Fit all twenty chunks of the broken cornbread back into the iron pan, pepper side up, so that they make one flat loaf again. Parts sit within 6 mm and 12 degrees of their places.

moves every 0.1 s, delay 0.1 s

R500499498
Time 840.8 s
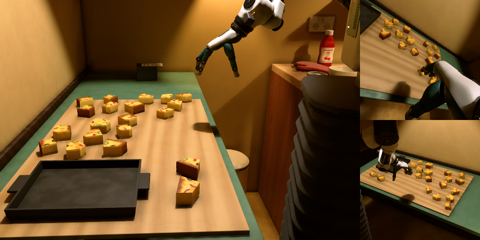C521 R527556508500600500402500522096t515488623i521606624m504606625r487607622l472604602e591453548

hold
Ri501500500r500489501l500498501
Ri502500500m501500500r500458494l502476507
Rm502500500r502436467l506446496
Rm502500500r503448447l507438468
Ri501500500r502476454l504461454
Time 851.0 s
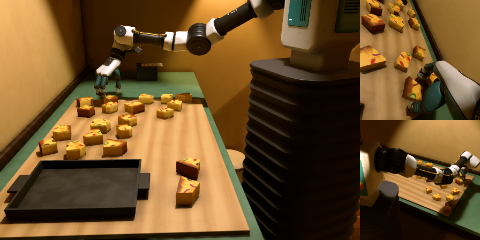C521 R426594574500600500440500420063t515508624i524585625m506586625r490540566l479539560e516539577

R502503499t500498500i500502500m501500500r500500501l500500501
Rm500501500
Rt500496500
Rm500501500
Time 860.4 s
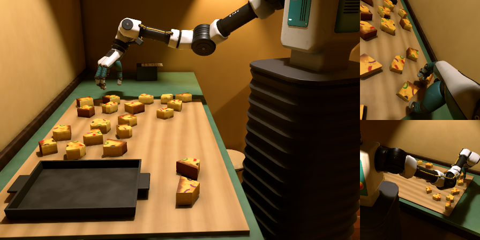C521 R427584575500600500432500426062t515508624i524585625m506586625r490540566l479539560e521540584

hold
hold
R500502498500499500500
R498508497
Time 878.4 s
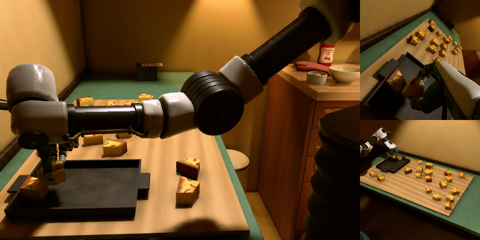C521 R431585406500600500490500600049t515514624i524578625m507578625r490542556l478541551e513545396

R502505500
R502505500
R501505500500500501500
R500506500
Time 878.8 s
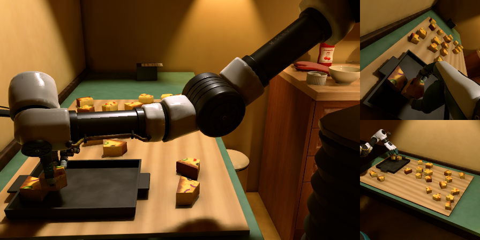C521 R431589406500600500490500600049t515514624i524578625m507578625r490542556l478541551e513546396

R500506500
R501505499
R501506499
R501507500
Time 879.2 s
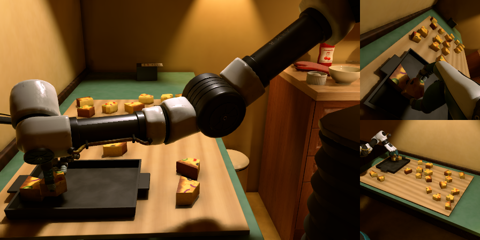C521 R431592406500600500490500600049t515514624i524578625m507578625r490542556l478541551e513546396

R502506500
R502505500
R502503499
R501500499
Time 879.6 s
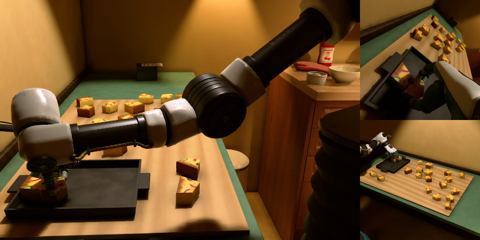C521 R431595406500600500490500600049t515514624i524578625m507578625r490542556l478541551e514546396

R501499500
R502499500
hold
hold
Rt501507500i500497500m499496500r500501500
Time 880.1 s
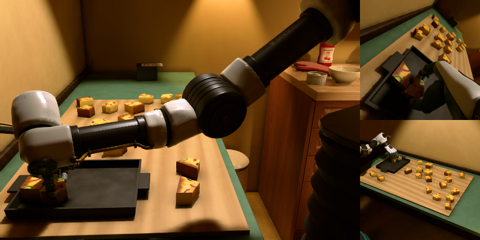C521 R431596406499600500490500600050t515513624i524578626m506578626r490543556l478541551e514546395

Rt500502500i500499500m500499500
Rt500499500i500501500m500501500r500499500
Rt500497500i500503500m500503500r500499500
Rt500495500i500505500m500505500
Rt500490500i500511500m500511500r500500503l500499503
Rt500493500i500509500m500509500r500499504
Rr500499507l501498506
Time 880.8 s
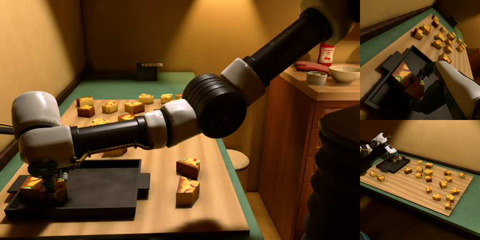C521 R431596406500600500490500600060t515508624i524584626m507584626r490541557l478541551e514546395

Rm500501500l500500504
Rr500500504l500499503
R501496500r500500502l500500502
R501491500r500500502
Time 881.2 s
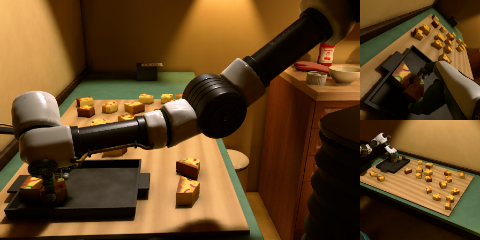C521 R431596406500600500490500600070t515504624i524589626m507589626r490540564l478540557e514546395

R501483501500499500500r500500502l501500502
R501475504500498500500
R500471509500496499500
R497477522500491499500
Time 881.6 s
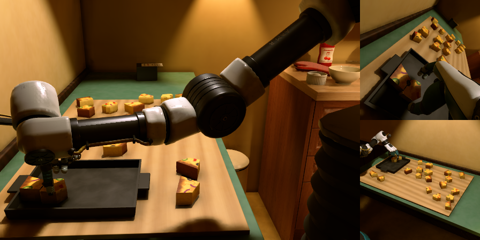C521 R431590406500600500489500599070t515504624i524589626m507589626r490540566l479539559e514546397

R495488533500487500500
R496495532500488500500
R497497522500491500500
R499498510500495500500
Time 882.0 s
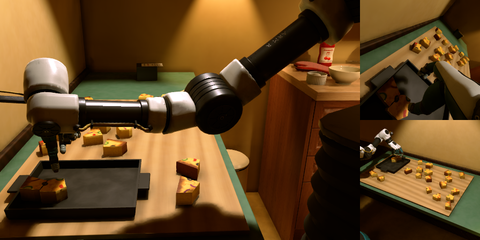C521 R428585418501600500474500596070t515504624i524589626m507589626r490540566l479539559e514549407

R501498502
hold
hold
hold
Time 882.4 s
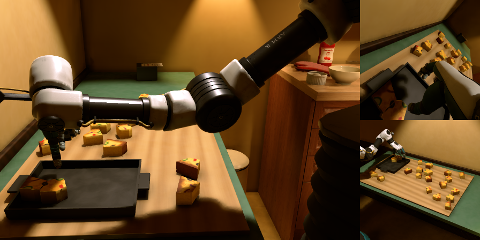C521 R428585420501600500469500595070t515504624i524589626m507589626r490540566l479539559e515549410

B499495496
B496487488
B493478480
B491470474
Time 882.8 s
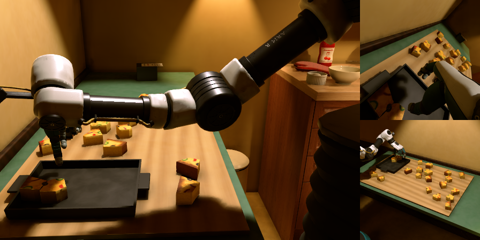C521 R428584425501600500471500596070t515504624i524589626m507589626r490540566l479539559e514549414

B489465470
B488462467
B489464467
B489466469
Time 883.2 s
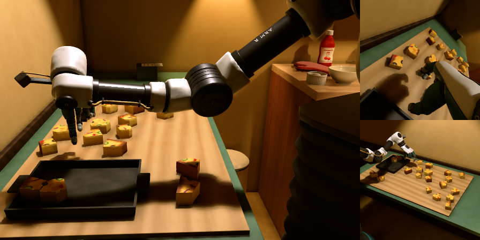C521 R429585460501600500481501598070t515504624i524589626m507589626r490540566l479539559e514549442

B491472475
B494480482
B497489490
hold
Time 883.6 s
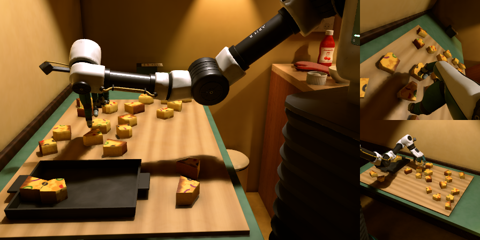C521 R432585483501600499487501599070t515504624i524589626m507589626r490540566l479539559e516549456

hold
hold
hold
hold
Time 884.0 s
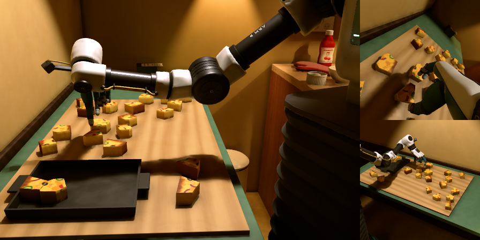C521 R432584482501600500488500599070t515504624i524589626m507589626r490540566l479539559e516549456

hold
hold
hold
hold
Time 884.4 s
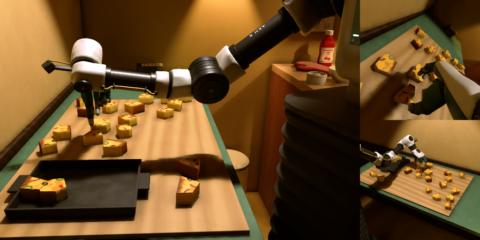C521 R432585483501600500488500599070t515504624i524589626m507589626r490540566l479539559e516549456

R504502498
R505507497500499501500
R505517497
R502523499
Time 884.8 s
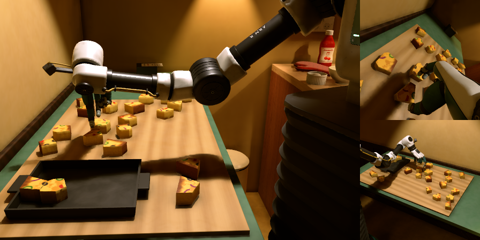C521 R433587482500600500487500599070t515504624i524589626m507589626r490540566l479539559e517550456

R502522500
R501515499
R502507499
hold
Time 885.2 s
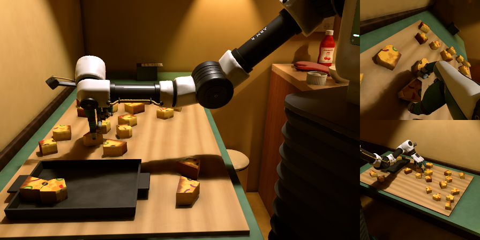C521 R433596482500600500487500599070t515504624i524589626m507589626r490540566l479539559e518552455

hold
hold
Rt500505500i500496500m500495500
hold
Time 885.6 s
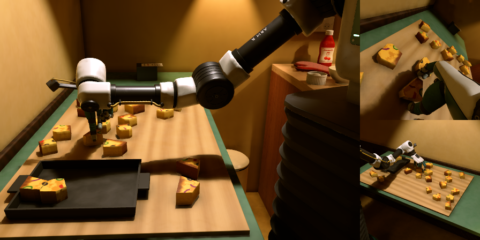C521 R434596482500600500487500599069t515505624i524589626m507588626r490540566l479539559e518552455

R501498499t500505500i500496500m500495500
Rt500505500i500496500m500495500
Rt500504500i500496500m500495500
Rt500504500i500495500m500495500
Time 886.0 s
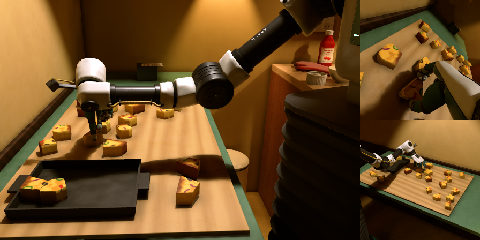C521 R433596482500600500487500599058t515510624i524584626m506582626r490540566l479539559e518552455

Rt500504500i500495500m500495500
Rt500504500i500495500m500499500
Rt500499500i500495500
Rt500502500i500499500m500498499
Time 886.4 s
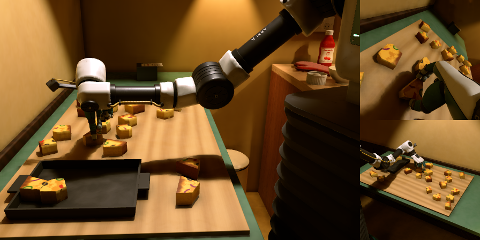C521 R433596482500600500487500599052t515512624i524579626m506579626r490540566l479539559e518552455

Rt500507500i499498500m500495499r500500498l500500499
Rt501511499i499497499m500494499r500500497l500500497
R501497500m500495499l501500497
R501489500i500495499m500495499r500500497
